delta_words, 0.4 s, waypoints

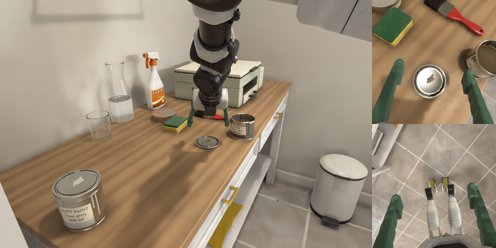R 529 49 480, 0 100 0, 97 0 25, 124. L 68 331 742, 3 79 61, 100 0 -4, 112. Camera 415, -1 42 91, 100 3 0

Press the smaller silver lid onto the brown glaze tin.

R right 0 L right 1 down 27 near 1 close 6
